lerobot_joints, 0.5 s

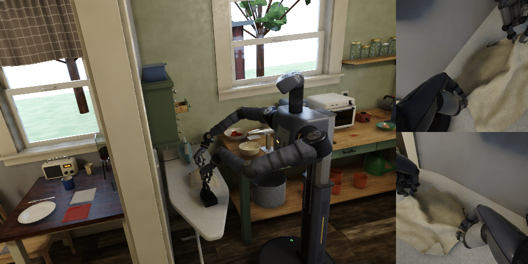R joints 56 77 -81 88 112 -31 -12, 520 -405 917, -7 34 -94, 99 17 -1, 0, tips 16 39 123, 16 54 125, 7 45 65, -10 42 58, -21 41 52. L joints 66 -14 -90 65 30 -77 71, 527 -200 919, 2 9 -100, -97 23 0, 0, tips 16 -39 124, 17 -55 125, 7 -45 64, -10 -42 57, -22 -41 52. Torso joints 775. Camera 763 1162 1794, -14 -92 -36, -98 19 -10
{"right_j1.pos": 56.0, "right_j2.pos": 76.5, "right_j3.pos": -80.5, "right_j4.pos": 87.6, "right_j5.pos": 112.5, "right_j6.pos": -30.8, "right_j7.pos": -12.0, "right_grip.pos": 0, "right_thumb_x.pos": 15.8, "right_thumb_y.pos": 39.2, "right_thumb_z.pos": 123.4, "right_index_x.pos": 16.5, "right_index_y.pos": 54.3, "right_index_z.pos": 125.1, "right_middle_x.pos": 6.6, "right_middle_y.pos": 44.6, "right_middle_z.pos": 64.8, "right_ring_x.pos": -9.6, "right_ring_y.pos": 41.9, "right_ring_z.pos": 58.1, "right_little_x.pos": -21.3, "right_little_y.pos": 41.1, "right_little_z.pos": 52.4, "left_j1.pos": 65.9, "left_j2.pos": -14.4, "left_j3.pos": -90.2, "left_j4.pos": 65.3, "left_j5.pos": 29.8, "left_j6.pos": -76.9, "left_j7.pos": 71.4, "left_grip.pos": 0, "left_thumb_x.pos": 15.5, "left_thumb_y.pos": -39.4, "left_thumb_z.pos": 123.8, "left_index_x.pos": 16.5, "left_index_y.pos": -54.6, "left_index_z.pos": 124.6, "left_middle_x.pos": 6.9, "left_middle_y.pos": -44.7, "left_middle_z.pos": 64.5, "left_ring_x.pos": -10.0, "left_ring_y.pos": -42.1, "left_ring_z.pos": 57.5, "left_little_x.pos": -21.7, "left_little_y.pos": -41.2, "left_little_z.pos": 51.9, "t1.pos": 775.0}

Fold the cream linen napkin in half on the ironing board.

{"right_j1.pos": 56.3, "right_j2.pos": 78.7, "right_j3.pos": -80.0, "right_j4.pos": 89.8, "right_j5.pos": 112.3, "right_j6.pos": -31.6, "right_j7.pos": -11.3, "right_grip.pos": 0, "right_thumb_x.pos": 15.1, "right_thumb_y.pos": 41.7, "right_thumb_z.pos": 123.1, "right_index_x.pos": 16.4, "right_index_y.pos": 51.6, "right_index_z.pos": 124.3, "right_middle_x.pos": 6.6, "right_middle_y.pos": 43.6, "right_middle_z.pos": 67.2, "right_ring_x.pos": -9.6, "right_ring_y.pos": 41.2, "right_ring_z.pos": 59.6, "right_little_x.pos": -20.8, "right_little_y.pos": 40.8, "right_little_z.pos": 54.0, "left_j1.pos": 67.0, "left_j2.pos": -12.6, "left_j3.pos": -90.1, "left_j4.pos": 70.2, "left_j5.pos": 31.1, "left_j6.pos": -77.1, "left_j7.pos": 72.5, "left_grip.pos": 0, "left_thumb_x.pos": 15.5, "left_thumb_y.pos": -41.0, "left_thumb_z.pos": 122.9, "left_index_x.pos": 16.5, "left_index_y.pos": -52.4, "left_index_z.pos": 124.4, "left_middle_x.pos": 6.8, "left_middle_y.pos": -43.6, "left_middle_z.pos": 66.6, "left_ring_x.pos": -10.0, "left_ring_y.pos": -41.8, "left_ring_z.pos": 59.8, "left_little_x.pos": -21.2, "left_little_y.pos": -40.2, "left_little_z.pos": 53.9, "t1.pos": 775.7}
